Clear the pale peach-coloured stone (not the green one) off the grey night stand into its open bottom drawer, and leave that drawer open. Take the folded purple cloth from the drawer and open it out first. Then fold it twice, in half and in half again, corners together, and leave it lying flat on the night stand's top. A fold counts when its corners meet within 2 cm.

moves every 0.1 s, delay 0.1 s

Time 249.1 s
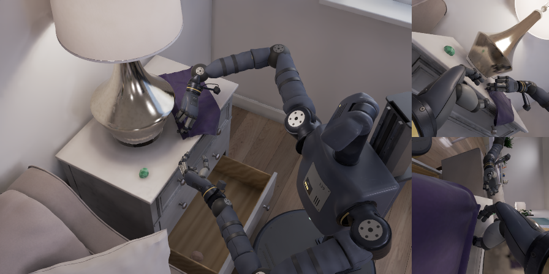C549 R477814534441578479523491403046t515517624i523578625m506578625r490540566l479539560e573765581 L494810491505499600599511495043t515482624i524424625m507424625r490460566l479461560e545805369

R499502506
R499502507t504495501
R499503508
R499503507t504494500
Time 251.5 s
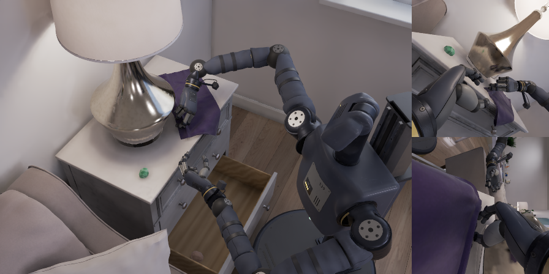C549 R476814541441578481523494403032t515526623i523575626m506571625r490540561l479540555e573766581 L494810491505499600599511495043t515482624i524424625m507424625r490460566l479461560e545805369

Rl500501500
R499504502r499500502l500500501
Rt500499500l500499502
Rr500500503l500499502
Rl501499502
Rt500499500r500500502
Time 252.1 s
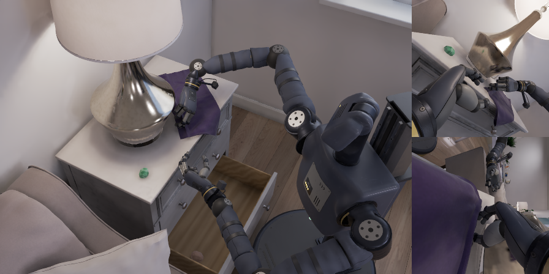C549 R476814541441578481523494403033t515524624i523574626m506570625r490540562l478539556e572766581 L494810491505499600599511495043t515482624i524424625m507424625r490460566l479461560e545805369

R500502501
R503495500t500497500i501498499m500502500r500500501l500500501
R506487499502501498500t500493500i501503499m500507500r500500502l500500502
R506486496502502496500t500491500i500508500m500510500r500500502
R506491495502504493500i500507500
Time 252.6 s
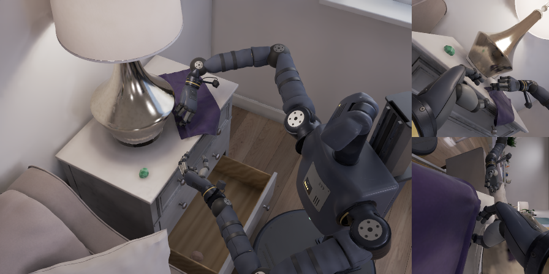C549 R477812541442579482522495403037t515521624i524573625m506573625r490540564l479539558e574765581 L494810491505499600599511495043t515482624i524424625m507424625r490460566l479461560e545805369

R505497496501504492500t500496500r500500501
R504499497501504492500i500502500
R504500496502504492500
R504499495502504491500
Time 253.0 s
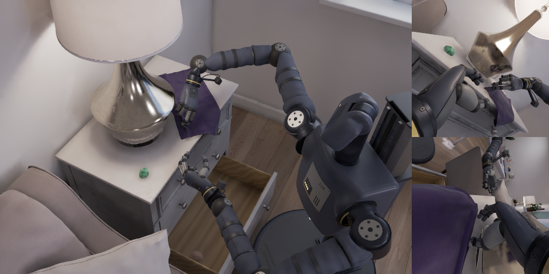C549 R479810540450586487516495401051t515514624i524580625m506580625r490540566l479539559e573764581 L494810491505499600599511495043t515482624i524424625m507424625r490460566l479461560e545805369

R504499495501504491500
R504500496501505492500
R504500496502504492500
R504499496502504492500
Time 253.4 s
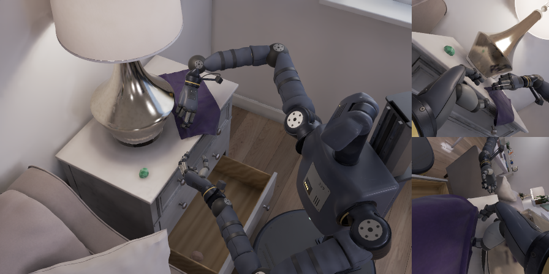C549 R482810538461592493508495400052t515514624i523580625m506580625r490540566l479539559e571764581 L494810491505499600599511495043t515482624i524424625m507424625r490460566l479461560e545804369

R504500496502504492500
R504500496502504492500
R504500496501504491500
R504500496501504492500
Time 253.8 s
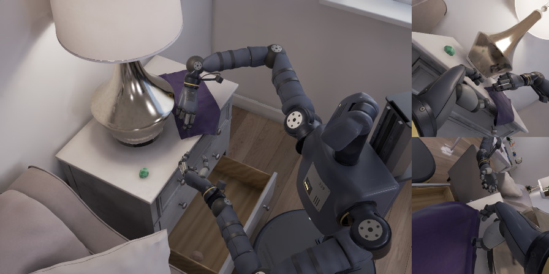C549 R484810536473596497502498400052t515514624i523580625m506580625r490540566l479539559e569765580 L494810491505499600599511495043t515482624i524424625m507424625r490460566l479461560e545805369

R503500497502504493500
R503499497501503494500
hold
hold
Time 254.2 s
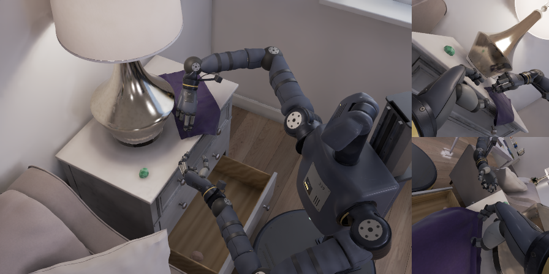C549 R486810535484599500496499400052t515514624i523580625m506580625r490540566l479539559e566767580 L494810491505499600599511495043t515482624i524424625m507424625r490460566l479461560e545805369

hold
R500504499
R500508499
R501509499499500500500
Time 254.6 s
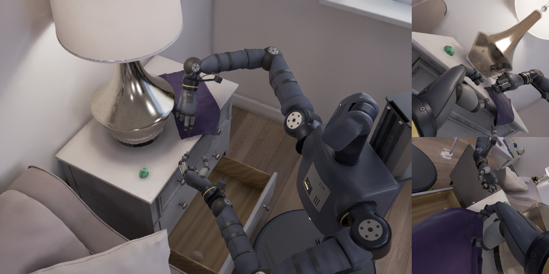C549 R486811535484599500496499400052t515514624i523580625m506580625r490540566l479539559e566768580 L494810491505499600599511495043t515482624i524424625m507424625r490460566l479461560e545805369

R501507499
R500504500
R500502500
hold
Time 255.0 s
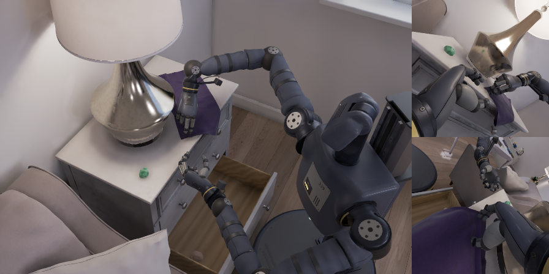C549 R486814535484599499496498400052t515514624i523580625m506580625r490540566l479539559e566767580 L494810491505499600599511495043t515482624i524424625m507424625r490460566l479461560e545805369

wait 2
R500501500
R500502500
R500502500
R500502500
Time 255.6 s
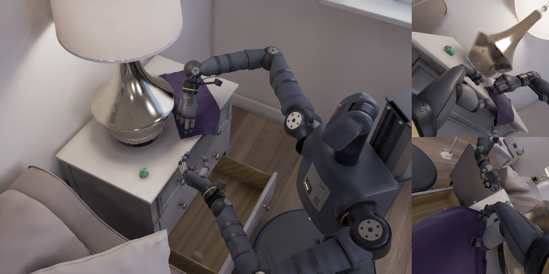C549 R486815535484599499496499400052t515514624i523580625m506580625r490540566l479539559e566767580 L494810491505499600599511495043t515482624i524424625m507424625r490460566l479461560e545805369

hold
R500502500
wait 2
Rt500505500i500495500m500495500
hold
R500503500t500505500m500495500
Rt500504500i500495500m500495500
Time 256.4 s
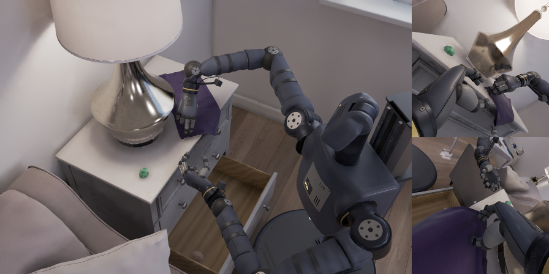C549 R486815535484599499496498400047t515516624i523578625m506577625r490540566l479539559e566767580 L494810491505499600599511495043t515482624i524424625m507424625r490460566l479461560e545805369

Rt500504500m500495500
Rm500495500
Rt500504500i500495500m500495500
Rt500504500m500495500
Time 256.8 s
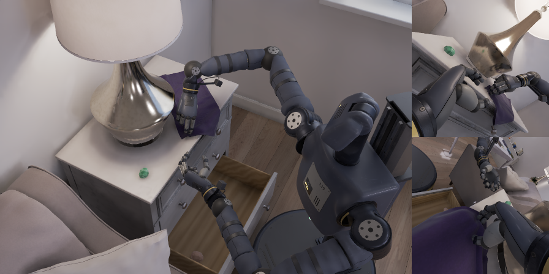C549 R486815534484599499496498400039t515520624i523577625m506571625r490540566l479539559e566767580 L494810491505499600599511495043t515482624i524424625m507424625r490460566l479461560e545805369

Rt501504500m500495500
R500503501t501504500i501495500m500495500
Rt500504500m500495500
Rt500504500i500495500m500495500
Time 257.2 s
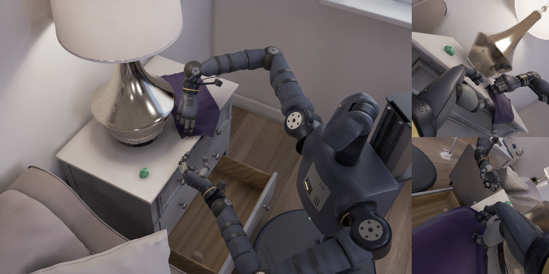C549 R486814534484599499496498400032t515523624i523576626m506564625r490540566l479539559e567767580 L494810491505499600599511495043t515482624i524424625m507424625r490460566l479461560e545805369

Rt500504500i500494500m500495500
Rt500504500m500495500
Rt500504500i500493500m500495500
Rt500504500i500493499m500495500
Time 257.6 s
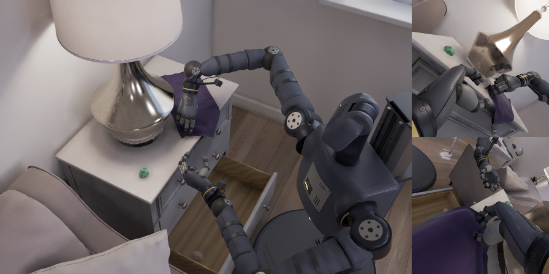C549 R486814534484599498496498400023t515528624i524573626m506558625r490540566l479539559e567767580 L494810491505499600599511495043t515482624i524424625m507424625r490460566l479461560e545805369

Rt500504500i500492499m500495500
Rt500504500i500492499m500495500
R500503501t500505500m500495500
Rt500505500i500494500m500495500
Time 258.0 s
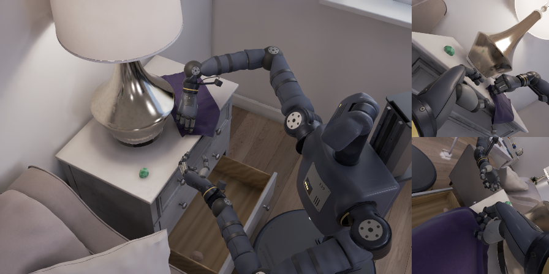C549 R486814534484599499496498400013t515532624i524568626m506552626r490540566l479539559e567767580 L494810491505499600599511495043t515482624i524424625m507424625r490460566l479461560e545805369

Rt500505500i500495500
Rt500506500i500494500
Rt500506499i500493499m500498499
Rt500508499i500493499
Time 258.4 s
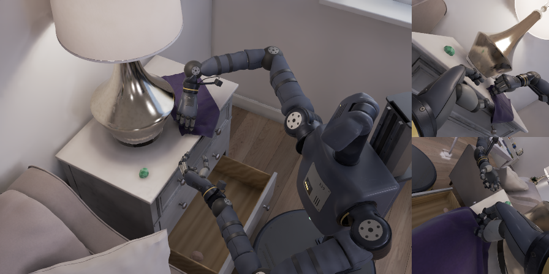C549 R486814534484599499496498400005t515536625i524564626m506549626r490540566l479539559e567767580 L494810491505499600599511495043t515482624i524424625m507424625r490460566l479461560e545805369

Rt500509499i500493500
Rt500503499
Ri499494500
Ri499492499
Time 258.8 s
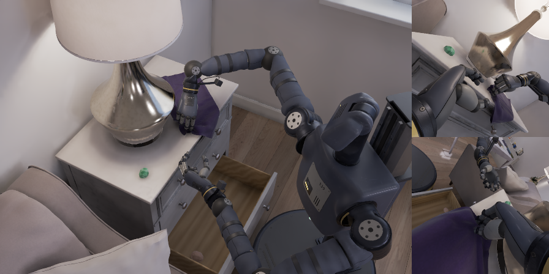C549 R486814534484599499496498400001t515538626i524557626m507551627r490540566l479539559e567767580 L494810491505499600599511495043t515482624i524424625m507424625r490460566l479461560e545805369

Ri499491499
Rt500504499
Rt501517495i498492497m499491496r500500499l500500499
Rt503530488i496487494m498486492r500500497l500500497
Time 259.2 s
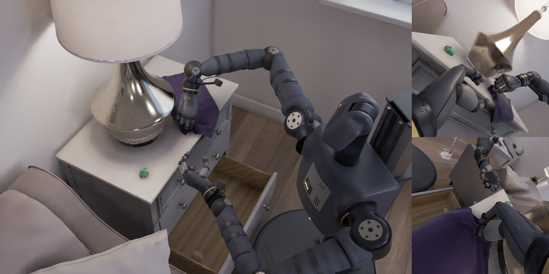C549 R486814534484599499496498400000t515536625i524551626m506549627r490540566l479539559e567767580 L494810491505499600599511495043t515482624i524424625m507424625r490460566l479461560e545805369

Rt505539481i495484492m497481488l501500497
Rr500500497
Rr500500497l501501498
R500503500500500499500l501500498
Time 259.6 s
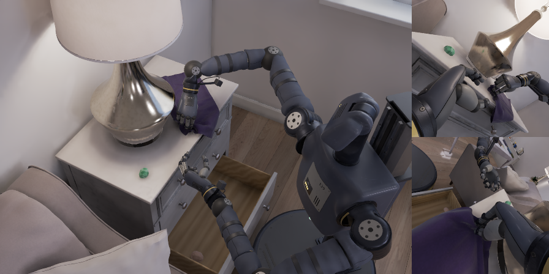C549 R486814535484599499496499400000t515538625i524549625m507549627r490540563l479539557e567767580 L494810491505499600599511495043t515482624i524424625m507424625r490460566l479461560e545805369

Rr500500497l500500498
Rl500500498
Rr500501497l500500498
Rl500501498
Rr500501498
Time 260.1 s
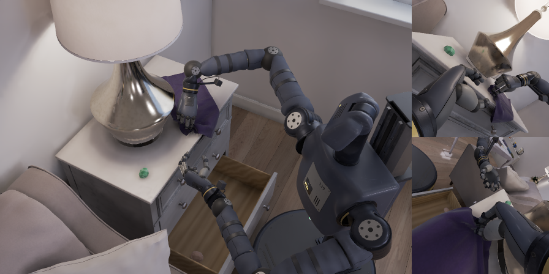C549 R486814534484599499496498400000t515538625i524549625m507549627r490541558l479539553e566767580 L494810491505499600599511495043t515482624i524424625m507424625r490460566l479461560e545805369

Rl500501499
Rr499501499l500501499
Rr499501499
R502499500l500501499
R505491500r500501499
R508482499500502501500t503535483i495486493m497483489
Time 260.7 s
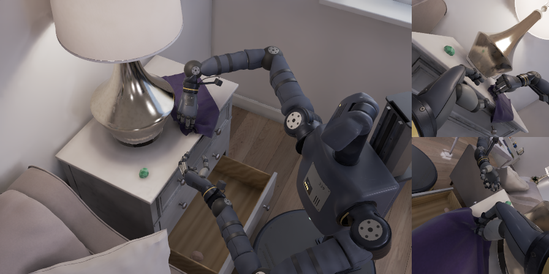C549 R487814535485599499496499400000t516538625i524550625m507549627r490542556l478542551e567767580 L494810491505499600599511495043t515482624i524424625m507424625r490460566l479461560e545805369

R512476498500504502500t502527489i496490495m498487492r500501499
R514473496499506502500t501520493i498492497m498490494r500501499
R515472495499509502500
R515474495499509502500
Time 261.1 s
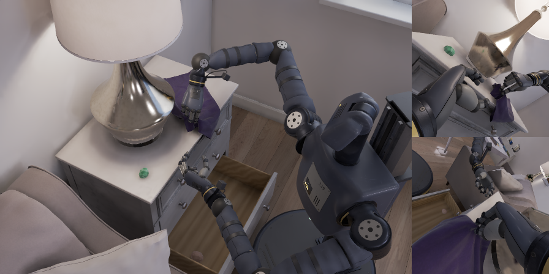C549 R492803533482598500488498401000t515539625i525551626m504549626r490543555l478542551e573760580 L494810491505499600599511495043t515482624i524424625m507424625r490460566l479461560e545805369

R513478495499508502500
R508486496499505502500
R503494498500502501500
hold
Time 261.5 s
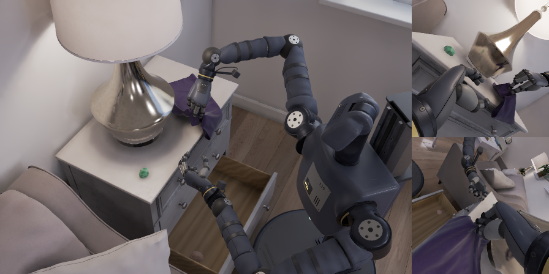C549 R496795532479598501478496402000t515539625i525550626m504549626r490543555l478542551e583753579 L494810491505499600599511495043t515482624i524424625m507424625r490460566l479461560e545805369

hold
hold
hold
hold
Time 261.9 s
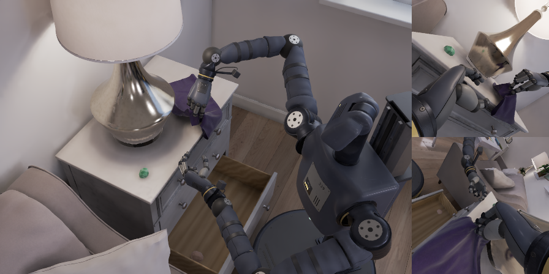C549 R496795532479598502478497402000t515539625i525550626m504549626r490543555l478542551e583752579 L494810491505499600599511495043t515482624i524424625m507424625r490460566l479461560e545805369

hold
R500500500
hold
R502496499 L502500500501500500500
R505488497 L505501500504499499500
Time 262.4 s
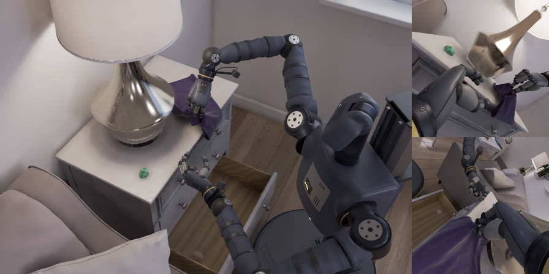C549 R496795532479598502478497402000t515539625i525550626m504549626r490543555l478542551e583752579 L494810491505499600599511495043t515482624i524424625m507424625r490460566l479461560e545805369

R508482495499499499500e503500500 L507501499507498499500
R510479494e502500500 L509500499508497499500
R510479495500499499500 L509501499508497498500
R510478495500499499500 L509501500508498498500
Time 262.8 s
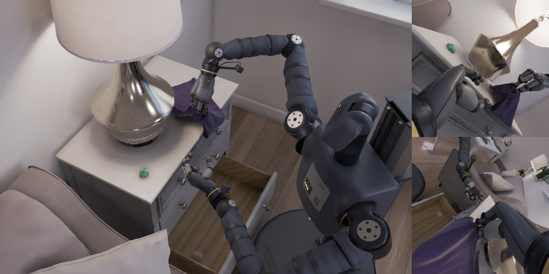C549 R500787530480598501479496402000t515539625i525550626m504549626r490543555l478542551e584752579 L497810491502489599600510500043t515482624i524424625m507424625r490460566l479461560e547811370

R510478494500499498500 L509501500508498499500
R509478494 L509501500508498499500
R509481495499499499500 L509501499508498498500
R508484496 L509501500508498498500
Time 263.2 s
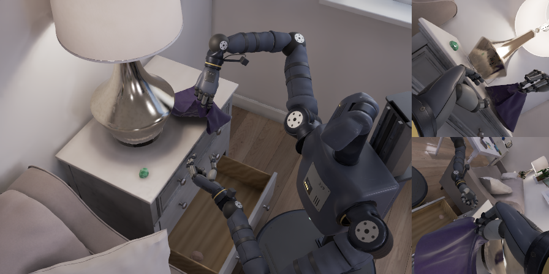C549 R504777527482598500481497402000t515539625i525550626m504549626r490543555l478542551e585750579 L501810490498477597600507504043t515482624i524424625m507424625r490460566l479461560e551819371

R505489497 L508501500508497499500
R502495498500500499500 L507500500507498499500
L505500500505499499500
hold
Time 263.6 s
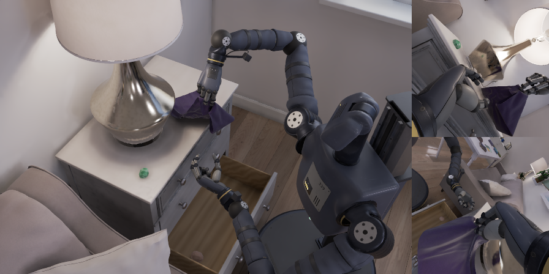C549 R506773526483598500481496402000t515539625i525550626m504549626r490543555l478542551e586748578 L504810490494467594600504508043t515482624i524424625m507424625r490460566l479461560e555826373

hold
R500500500
hold
L501500500
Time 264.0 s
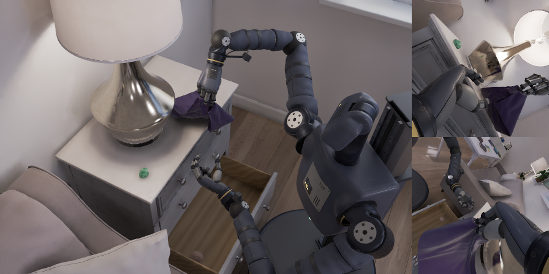C549 R506774526483598500481496402000t515539625i525550626m504549626r490543555l478542551e585748578 L504810490494466594600504508043t515482624i524424625m507424625r490460566l479461560e556827374

hold
hold
hold
hold
hold
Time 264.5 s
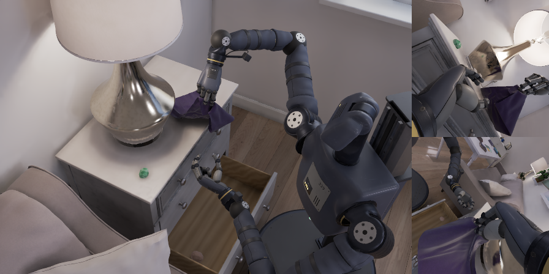C549 R506774526483598500481496402000t515539625i525550626m504549626r490543555l478542551e585748578 L504810490494466594600504508043t515482624i524424625m507424625r490460566l479461560e556827374

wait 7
L500499504500504500500t500502500i500498500m500498500
L499498509500507500500t500505500i500495500m500496500
L499497511501509500500i500496500
L499498512501510499500
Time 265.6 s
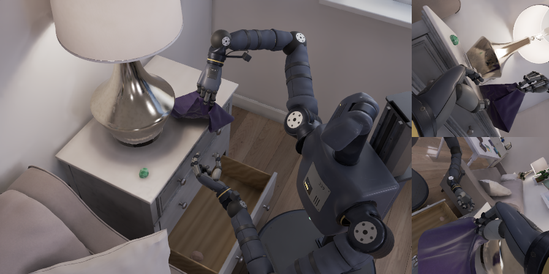C549 R506774526483598500481496402000t515539625i525550626m504549626r490543555l478542551e585748578 L504809493501466594600504501049t515485624i524421625m507421625r490460566l479461560e555825375

L500498512500511499500
L500497512500511500500
L499497512501511500500
L499497513501511499500e486481511
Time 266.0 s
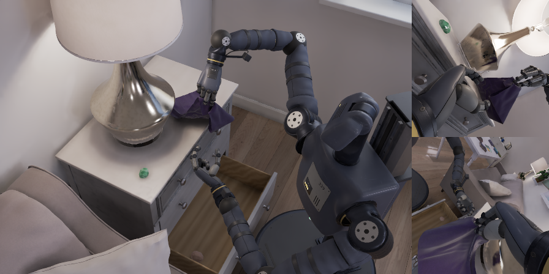C549 R506774526483598500481496402000t515539625i525550626m504549626r490543555l478542551e585748578 L505808498516465592599504484052t515487624i524420625m507420625r490460566l479461560e550820378

L499497513500511499500e489484512
L500497513500510499500e490484513
L500496513501510500500e490483515
L500496513501510500500e492485516
